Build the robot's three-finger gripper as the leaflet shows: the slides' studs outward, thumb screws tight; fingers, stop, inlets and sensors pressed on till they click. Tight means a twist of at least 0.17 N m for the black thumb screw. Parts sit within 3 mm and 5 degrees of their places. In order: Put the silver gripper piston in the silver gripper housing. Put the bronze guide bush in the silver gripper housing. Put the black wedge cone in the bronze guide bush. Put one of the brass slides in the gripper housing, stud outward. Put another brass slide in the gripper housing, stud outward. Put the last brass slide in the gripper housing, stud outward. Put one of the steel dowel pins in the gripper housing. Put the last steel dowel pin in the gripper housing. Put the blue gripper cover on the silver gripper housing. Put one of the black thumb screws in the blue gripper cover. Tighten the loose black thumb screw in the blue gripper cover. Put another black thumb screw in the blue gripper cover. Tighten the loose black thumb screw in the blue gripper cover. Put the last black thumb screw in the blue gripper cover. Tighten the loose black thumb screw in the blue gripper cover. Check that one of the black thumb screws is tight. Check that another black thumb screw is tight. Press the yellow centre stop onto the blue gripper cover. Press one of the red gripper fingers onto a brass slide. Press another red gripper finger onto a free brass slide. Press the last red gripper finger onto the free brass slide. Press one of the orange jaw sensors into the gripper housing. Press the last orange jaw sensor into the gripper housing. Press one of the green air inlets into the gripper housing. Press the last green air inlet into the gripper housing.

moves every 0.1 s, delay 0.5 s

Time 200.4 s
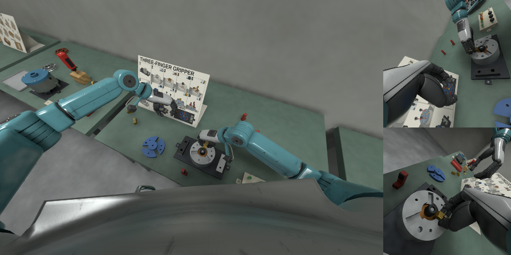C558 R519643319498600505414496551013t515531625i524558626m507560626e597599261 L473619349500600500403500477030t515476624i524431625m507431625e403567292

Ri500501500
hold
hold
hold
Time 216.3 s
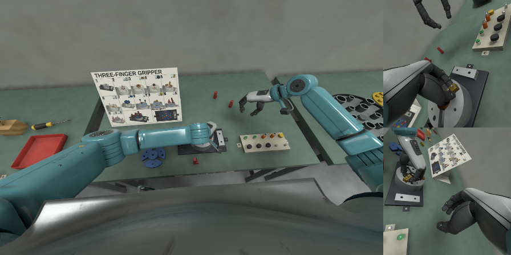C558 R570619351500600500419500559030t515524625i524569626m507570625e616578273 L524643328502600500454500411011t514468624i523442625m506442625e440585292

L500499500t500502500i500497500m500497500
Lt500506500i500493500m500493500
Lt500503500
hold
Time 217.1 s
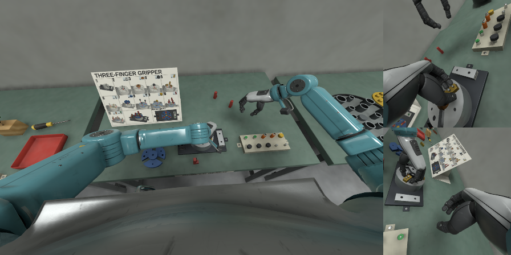C558 R570619351500600500419500559030t515524625i524569626m507570625e616578273 L524643328502600499454500411023t514473624i523436625m506436626e440585292

L499486500
L490480499t501502500i501498500m500498500
L474477498
L458478497
L449480496e450488498
L448484495e449486495
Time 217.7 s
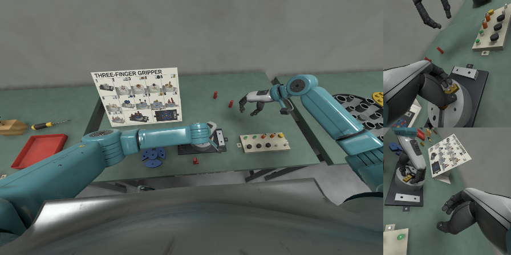C558 R570619351500600500419500559030t515524625i524569626m507570625e616578273 L524642328502600499454500411026t515474624i523433626m506433626e440585292

L449485496
L457488497
L469491498
L482495499
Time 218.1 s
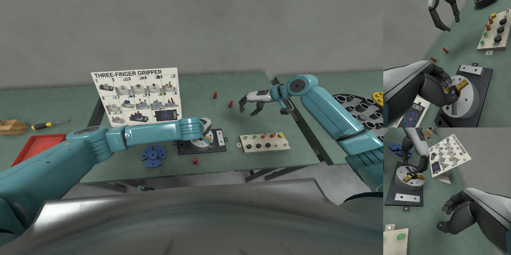C558 R570619351500600500419500559030t515524625i524569626m507570625e616578273 L514633328502600500454501411030t515476624i524431626m506431626e429582293

L493498500
hold
hold
B501502504
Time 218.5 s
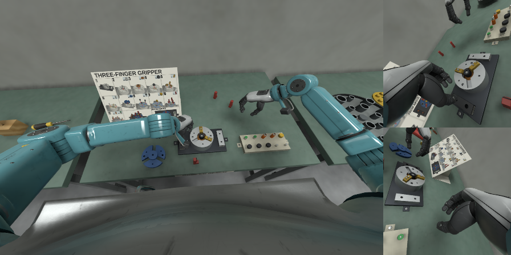C558 R570619351500600500419500559030t515524625i524569626m507570625e616578273 L493626326502600500454501411030t515476624i524431626m506431626e409577289

B503511514
B506523528
R496499501500500500500 B508534542
R496499501 B510544554
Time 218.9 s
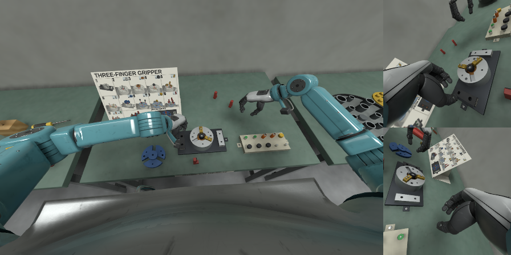C558 R570619351500600500419500559030t515524625i524569626m507570625e616578273 L489625326502600499454500411030t515476624i524431626m506431626e404575288

B511552563
B512556569
B512558571
B512558571
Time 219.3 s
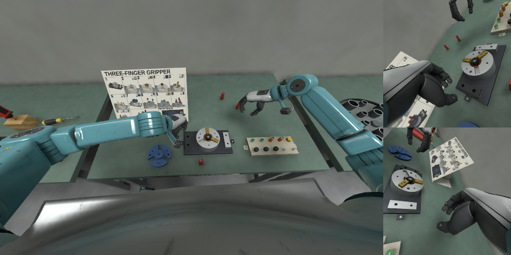C558 R569619351500600500419500559030t515524625i524569626m507570625e617578271 L488625326501600499454500411030t515476624i524431626m506431626e406575289

B512555568
B511549561
R501500499 B509541551
B507531539
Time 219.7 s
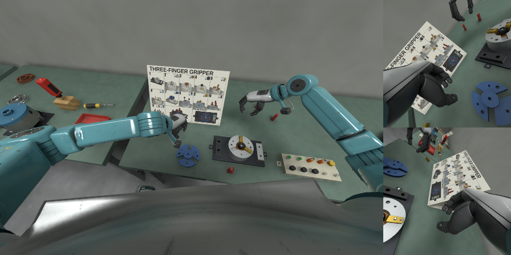C558 R570619351500600500419500559030t515524625i524569626m507570625e620578269 L489625326502600499454500411030t515476624i524431626m506431626e409575290

B505520525
B502508511
hold
hold
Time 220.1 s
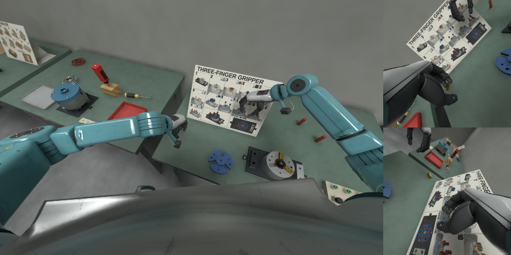C558 R570619351500600500419500559030t515524625i524569626m507570625e620578270 L489625326502600499454500411030t515476624i524431626m506431626e409575289

hold
hold
hold
hold
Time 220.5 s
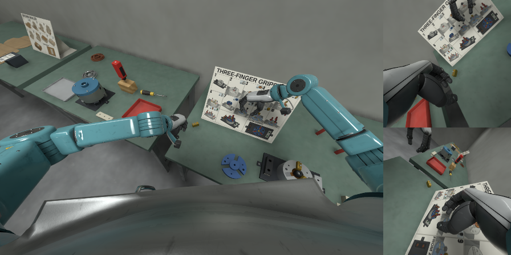C558 R570619351500600500419500559030t515524625i524569626m507570625e616578272 L489625326502600499453500411030t515476624i524431626m506431626e405575288

hold
R491503500500502500500 L493499497
R481506501500505500500 L484497495
R466511502500509500500 L472495491500501500500
